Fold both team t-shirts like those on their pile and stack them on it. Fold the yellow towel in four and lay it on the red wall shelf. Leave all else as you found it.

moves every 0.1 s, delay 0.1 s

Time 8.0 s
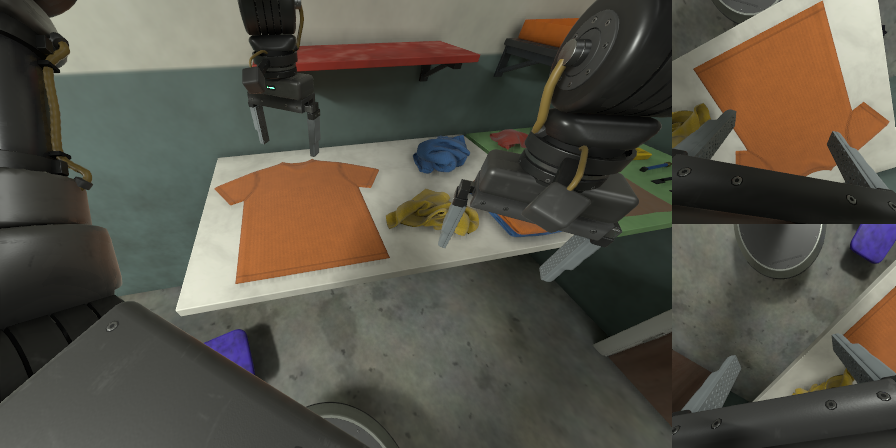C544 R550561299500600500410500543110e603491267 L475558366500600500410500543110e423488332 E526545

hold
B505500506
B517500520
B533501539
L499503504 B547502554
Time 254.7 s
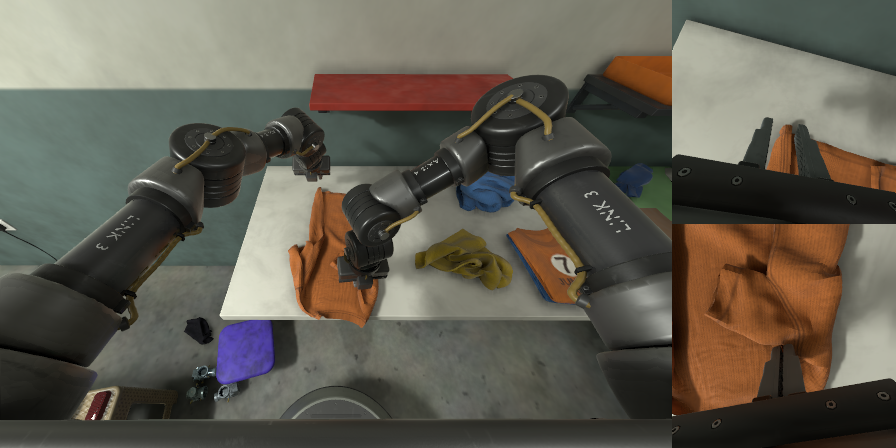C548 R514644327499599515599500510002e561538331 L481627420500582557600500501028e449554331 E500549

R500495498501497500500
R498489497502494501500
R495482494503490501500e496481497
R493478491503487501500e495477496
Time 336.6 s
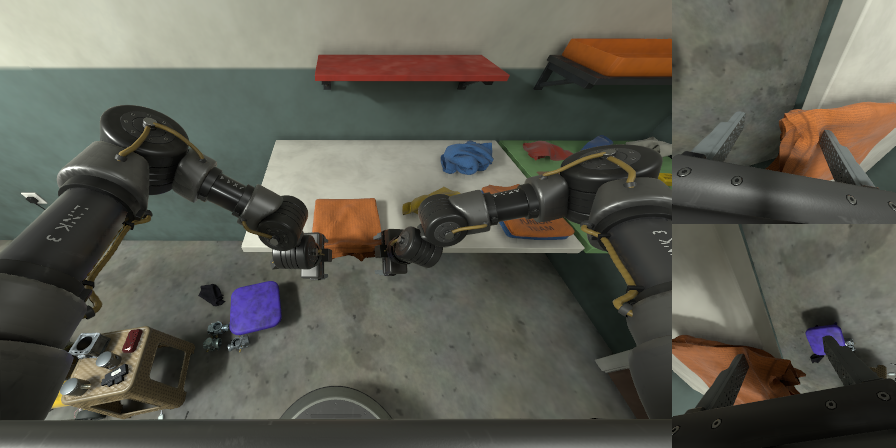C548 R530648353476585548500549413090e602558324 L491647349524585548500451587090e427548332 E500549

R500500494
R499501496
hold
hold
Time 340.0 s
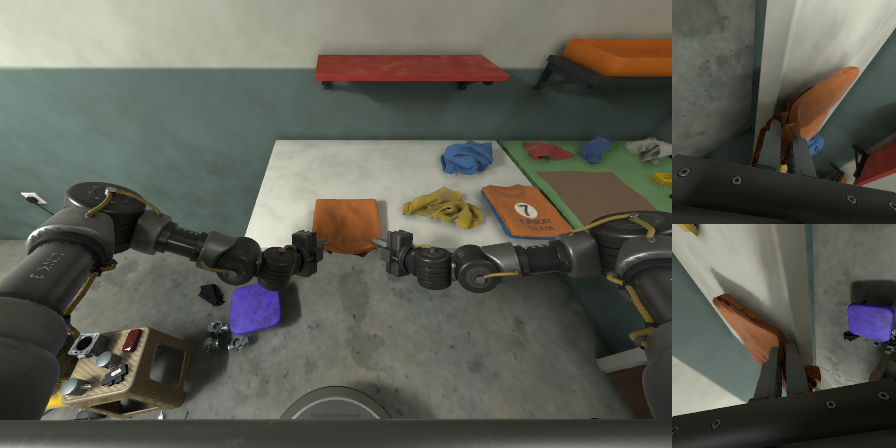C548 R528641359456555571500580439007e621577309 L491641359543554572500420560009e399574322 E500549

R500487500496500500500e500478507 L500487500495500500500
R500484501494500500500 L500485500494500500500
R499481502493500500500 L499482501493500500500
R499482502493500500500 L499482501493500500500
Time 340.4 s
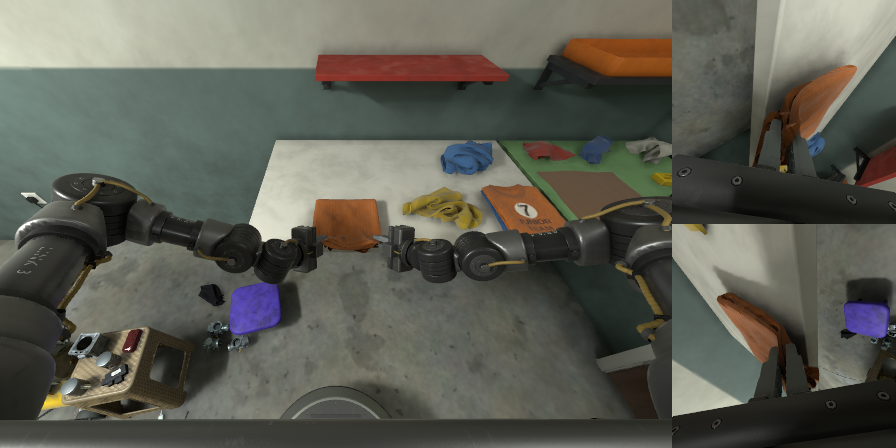C548 R528638359456557569500577436007e621569311 L491638359543558569500423564009e398569323 E500549

R499485501494500500500 L500483501494500500500
R500489500496500500500 L501488501496500501500
R500493500
R500497500499500499500
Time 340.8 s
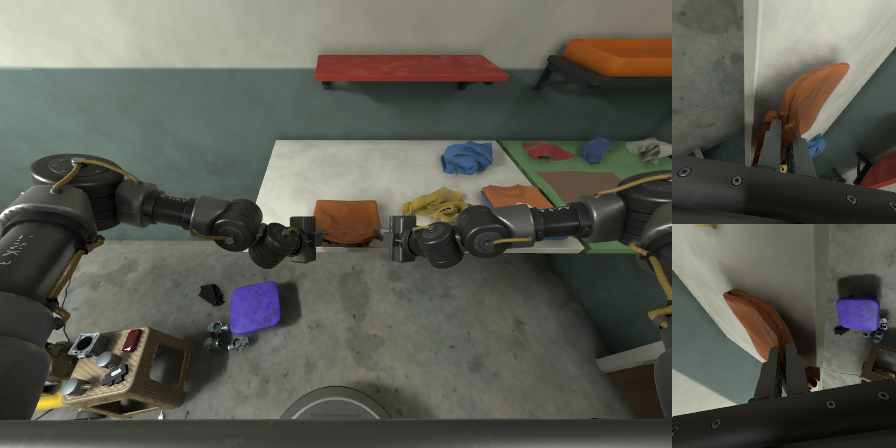C548 R528631360456563564500571430007e620560313 L491631360544563564499429570009e399561325 E500549

L500500500
hold
hold
R500500500
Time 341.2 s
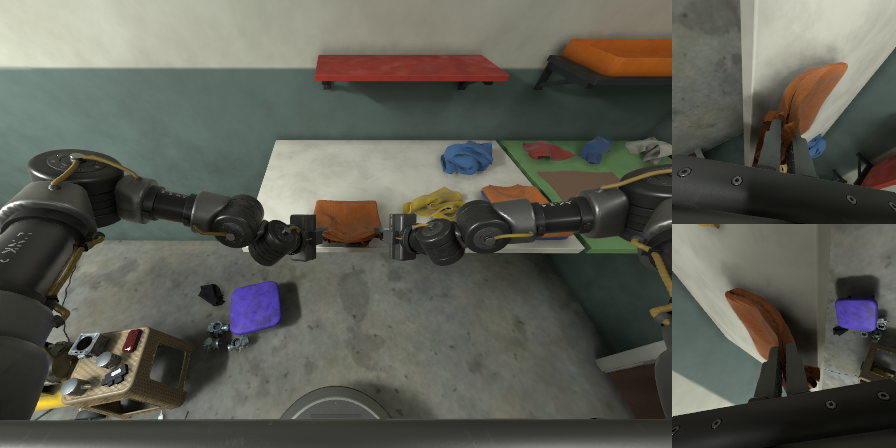C548 R528630360457564563501571429007e619559314 L491631360543564564500429571009e399560325 E500549

R500498501499500500500 L500497500499500500500
R500493502497500500500 L499492502497500500500
R499485505494500500500 L499485505494500500500e504477503
R499479507492500500500 L499479509492500500500e505469503
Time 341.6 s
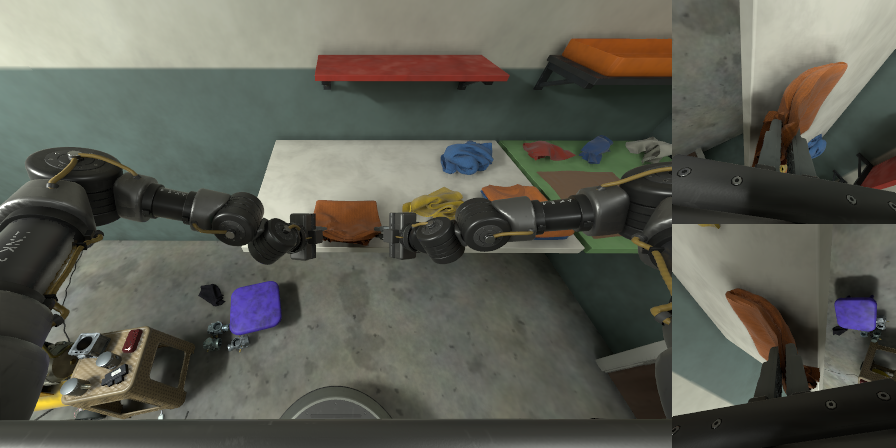C548 R528629360457565562501570428007e619557314 L491630360543565563500431572009e399558325 E500549

R500475509490500500500 L500475510490500500500e505466503
R501475511490500500500 L499474511490500500500e504466501
R501474512490500500500 L499474511490500500500e503471500
R500474512490500500500 L499475512490500500500e503473499
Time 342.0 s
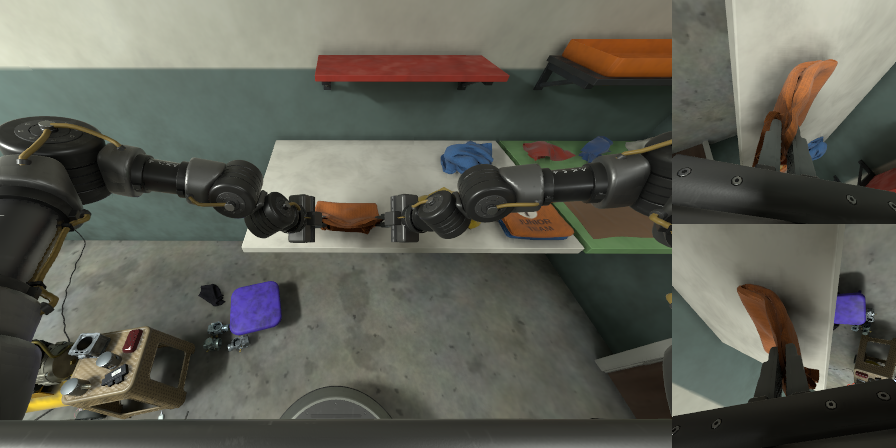C548 R528622363456571555500562421007e616545316 L491622363543571556500438579008e401546326 E500549

R500472513490500500500 L500473513490500500500e504475499
R500475513490500499500 L500473513490500500500
R500474515490500500500 L500474513490500500500
R500474516491500500500 L501476514491500500500
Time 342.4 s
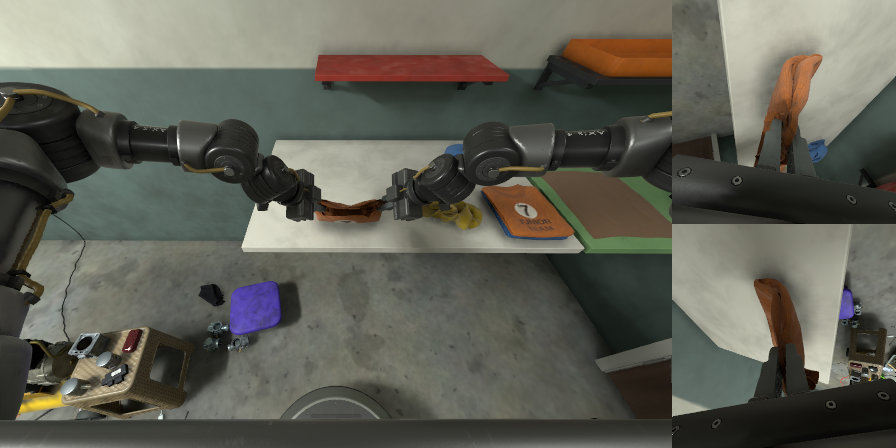C548 R528611369456578545500550413007e613535317 L490611369543578545500450587008e402537326 E500549

R501475516491500500500 L501478515492500500500
R500475515491500500500e486478502 L501477515491500500500
R499474513491500500500e484480503 L500475513491500500500
R499472508491500499500e484479502 L500472509491500500500
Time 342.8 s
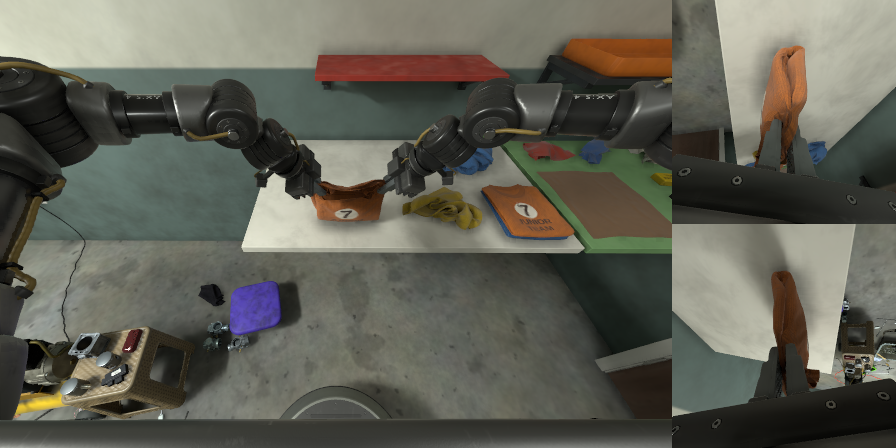C548 R528601375456583534500539408007e609527318 L491602374544583535500461592008e405530325 E500549

R499471503491500499500e487480500 L500471504491500500500
R500470501492500500500 L501469501492500500500
R502470499493500500500 L501469499493500500500
R502470499494500500500 L499469500494500500500
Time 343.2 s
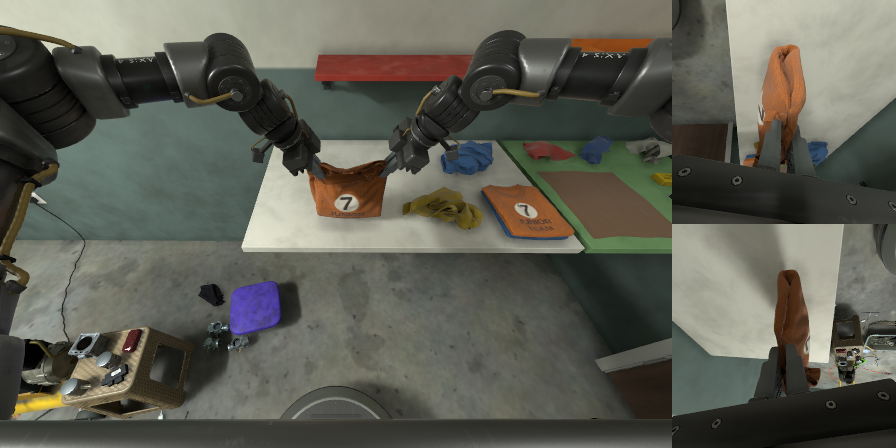C548 R528590377457587524501527404007e604519318 L491591377544586525500473596008e409523325 E500549

R501470498494500500500 L498469500494500500500
R499471498494500500500 L499468498494500500500
R499473497494500500500 L501471497494500500500e511479494
R499478498495500500500 L501478498496500500500
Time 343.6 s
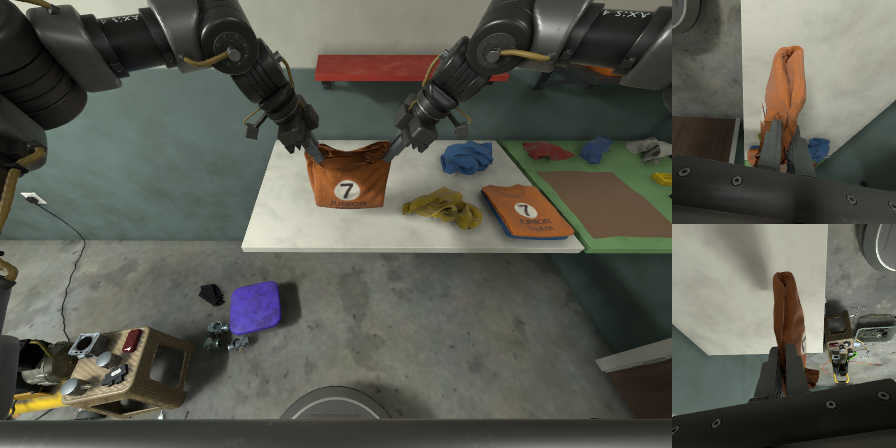C548 R528578376456588517500519402007e601513317 L490578376544588518500481598008e412516323 E500549

R500485499 L500485499497500500500
R500493500
hold
hold
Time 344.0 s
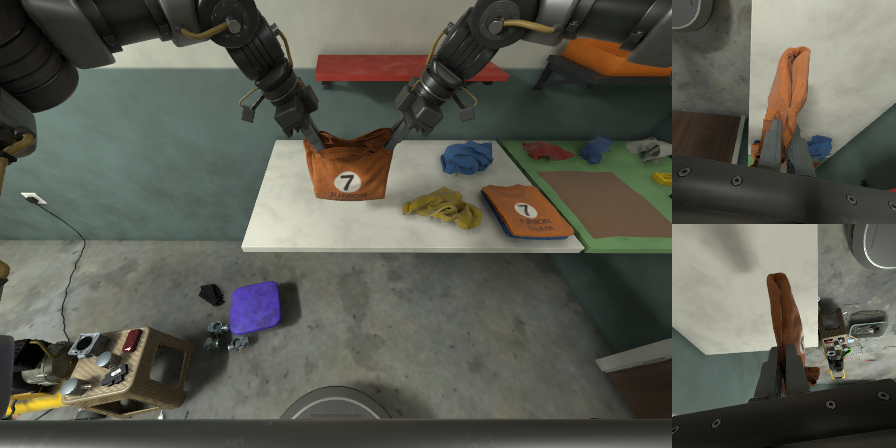C548 R528571376456589514500515401007e598509316 L491572376544589514500485599008e415511322 E500549

hold
hold
hold
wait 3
B500500496
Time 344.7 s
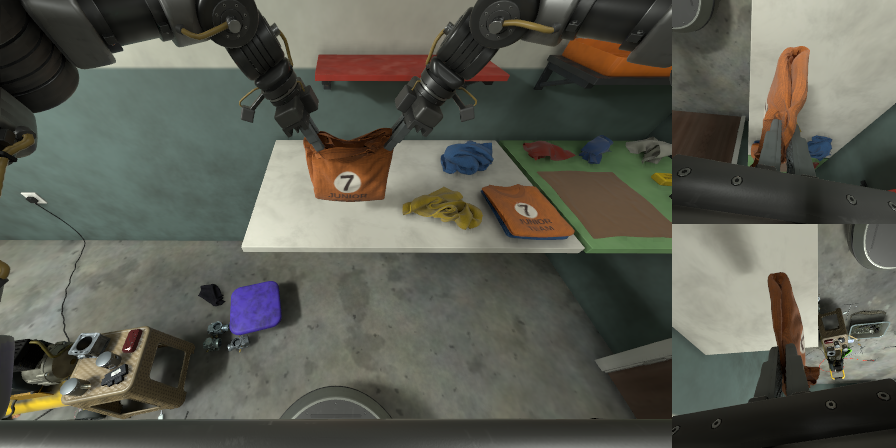C548 R528572376456589514501515401007e598509316 L491572376544589514500485599008e415511322 E500549

B501500490
B503500481
B504500473
R502500500 L502500500 B505500465
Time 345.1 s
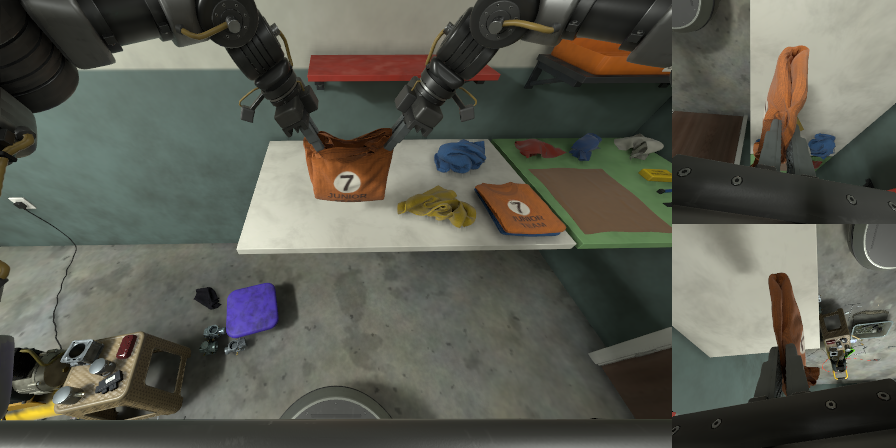C548 R528572376457589514501515401007e597509317 L491572376544589514500485599008e414511321 E500549

L502500500 B505500459
B506500453
R501499499 L501499499 B507500445
B509500438
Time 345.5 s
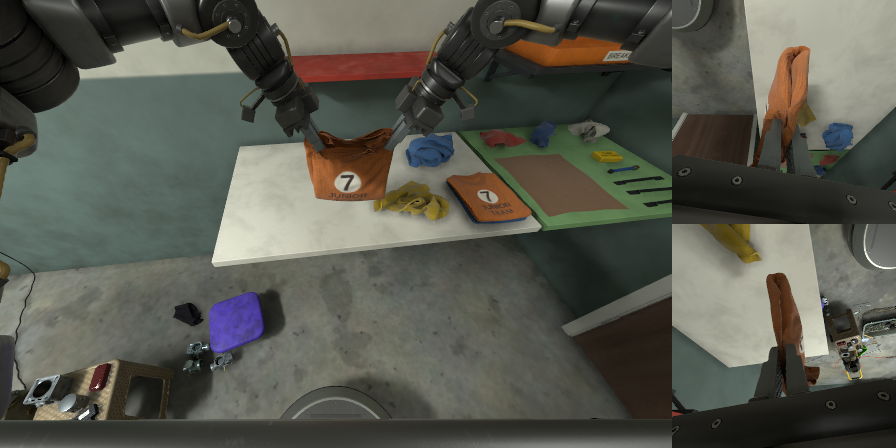C548 R528572376456589514501515401007e596509318 L491572376544589514500485599008e413511320 E500549

B509499434
L502500501 B510499429
B510499425
R501499499500501500500 B511499420
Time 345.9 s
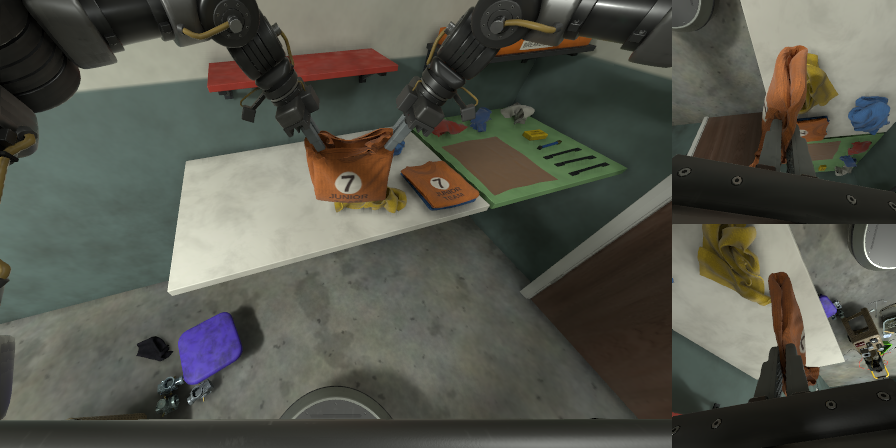C548 R529572376456589513501515401007e596509318 L491572376544589513500485599008e413511319 E500549

B511499416
B511499414
R501500499 B511499413
B512499411
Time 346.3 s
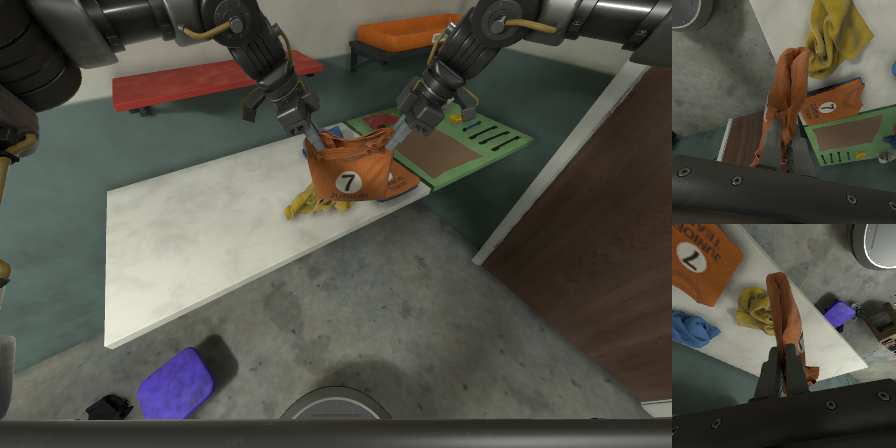C548 R529572376456589514500515401007e595509318 L491572376544589513500485599008e413511318 E500549

B513499411
B512499412
B512499412
B511499413
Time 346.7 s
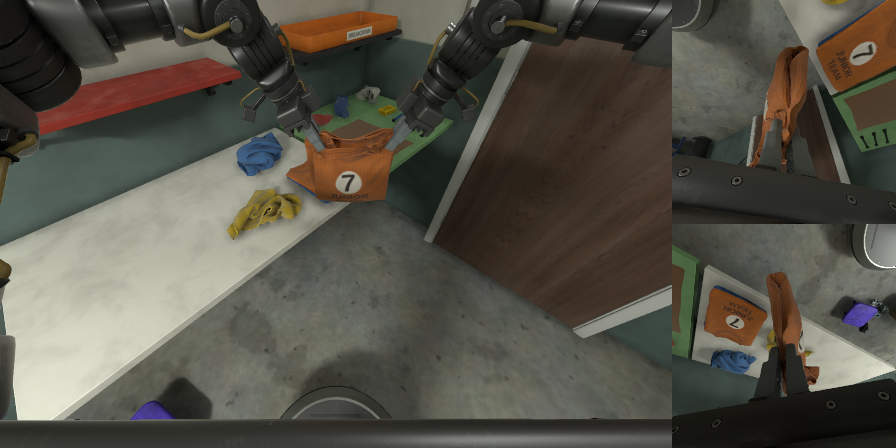C548 R529572376457589514500515401007e596509318 L491572376544589513499485599008e413511318 E500549

B511499416
B511499418
B511499424
B510499427
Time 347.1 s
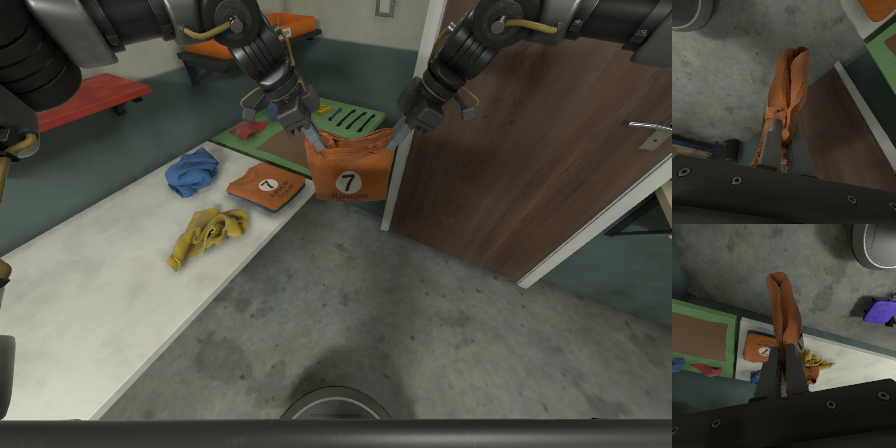C548 R529572376456589514500515401007e596509318 L491572376544589513500485599008e413511319 E500549

B509499432
R499499499 B508499437
B508499443
L499499499 B507499450
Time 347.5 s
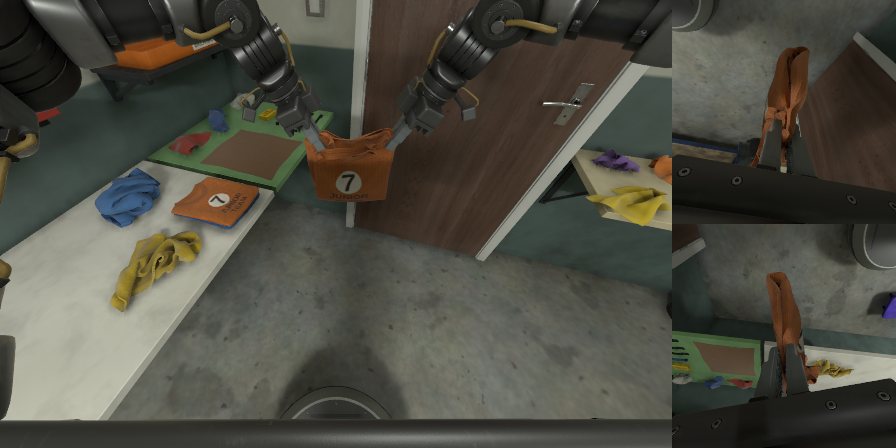C548 R529572376456589514500515401006e596509317 L491572376544589513500485599008e413511320 E500549

B506499457
R498500500 L498500500 B505499465
B504499471
B502500479
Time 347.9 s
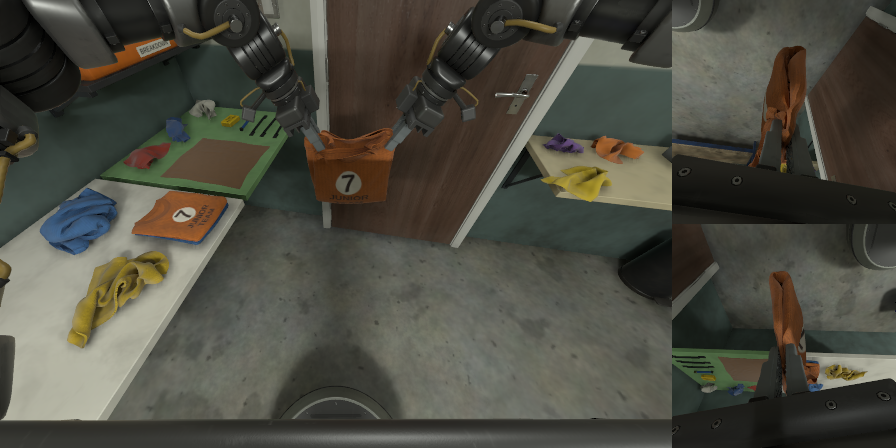C548 R528572376456589514500515401006e597509316 L491572376544589513499485599008e414511321 E500549

R499499500 L498500499 B501500486
R498499500 B501500494
L498499499 B506500498
B515500500
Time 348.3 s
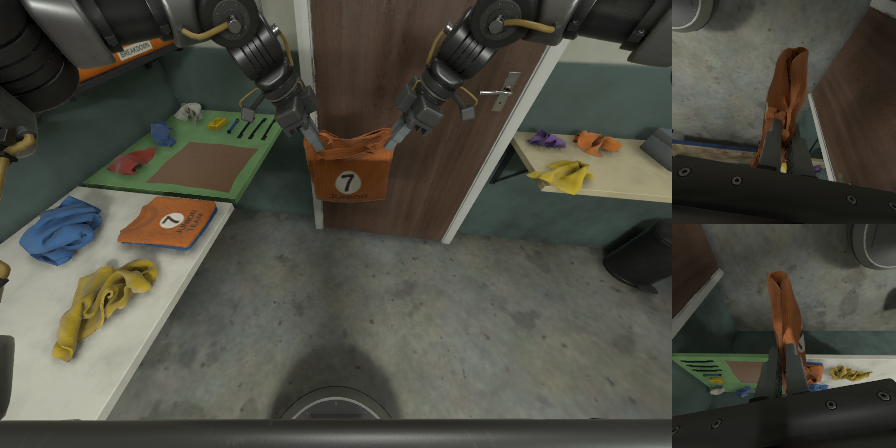C548 R528571376456589514500515401006e598509316 L490572376544589514499485599008e415512322 E500549

B526500501
B536500502
B546500502
R500501502 B555500502
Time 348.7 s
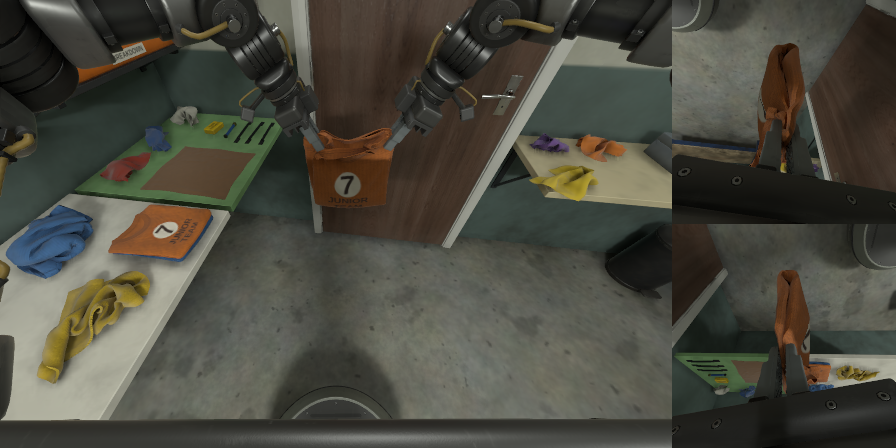C548 R528571376456589514500515401006e598509314 L490572376544589514499485599008e415511320 E500549

B561500501
B565500501
B569500500
B569500499
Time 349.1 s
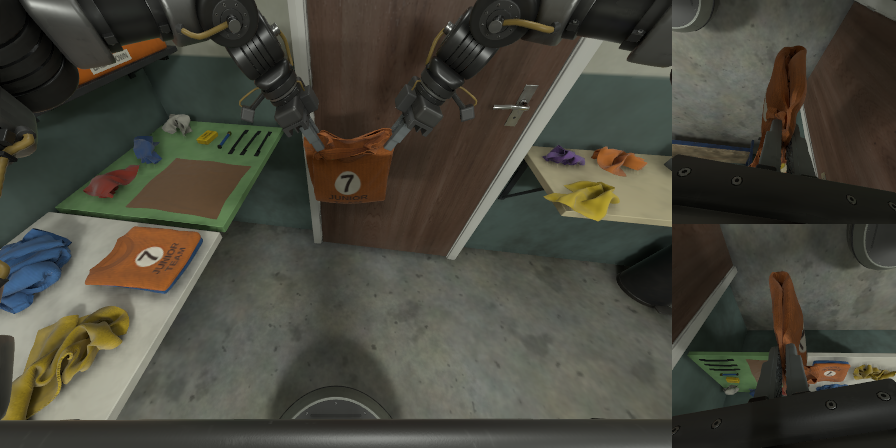C548 R528571376457589514500515401006e598509313 L491572376544589514499485599008e415511319 E500549

B568500499
B565500499
B559500499
B552500499
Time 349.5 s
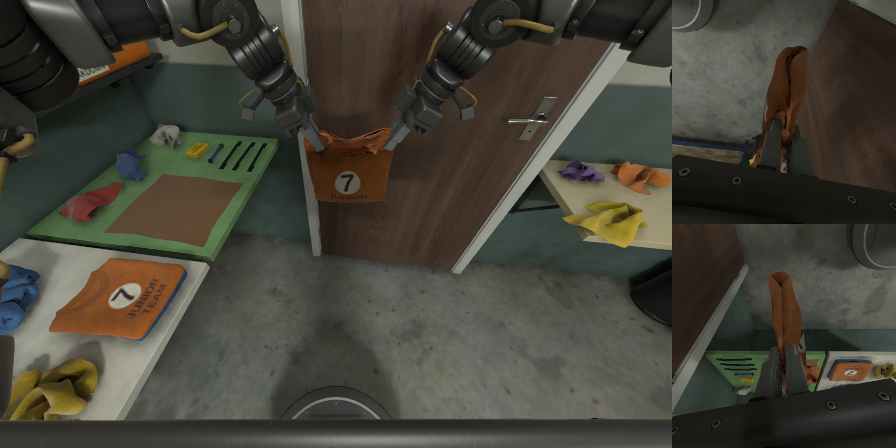C548 R528572376457589514500515401006e598509313 L491572376544589513499485599008e415511318 E500549

B544500499
B535500500
B524500500
B512500500
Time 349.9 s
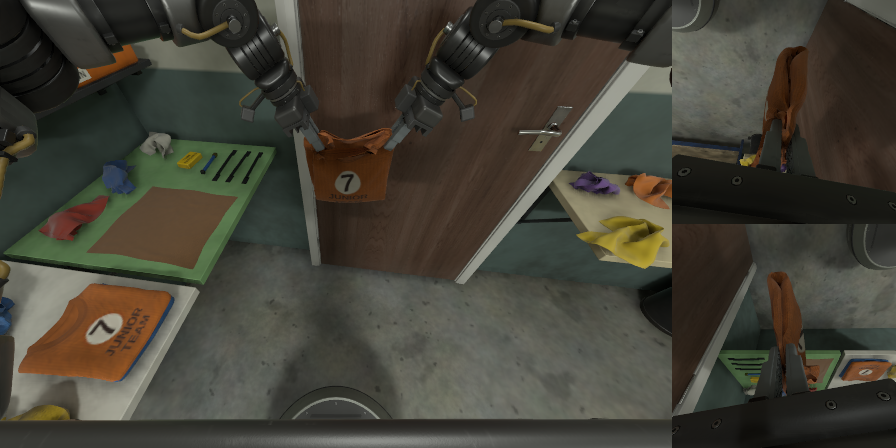C548 R528572376457589513500515401006e598509314 L491572376544589513500485599008e415511320 E500549

B504500501
B501500506
B502500514
B503500523
